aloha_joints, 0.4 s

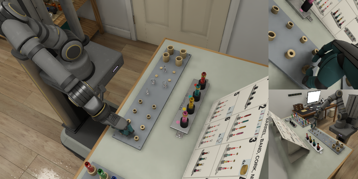R joints 109 31 82 126 -21 20 -22, 420 -166 874, 0 0 -100, 100 6 0, 10, tips 14 24 91, 15 55 92, 6 36 62. Torso joints 470. Base. Camera 731 -416 1636, -39 45 -80, 84 53 -12
[1.903, 0.533, 1.427, 2.195, -0.373, 0.349, -0.389, 0.12, 0.014, 0.024, 0.091, 0.015, 0.055, 0.092, 0.006, 0.036, 0.062, 0.470, 0.000, 0.000, 0.000]

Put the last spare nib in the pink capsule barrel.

[1.892, 0.533, 1.411, 2.200, -0.377, 0.335, -0.388, 0.04, 0.014, 0.029, 0.091, 0.015, 0.050, 0.092, 0.006, 0.036, 0.062, 0.470, 0.000, 0.000, 0.000]
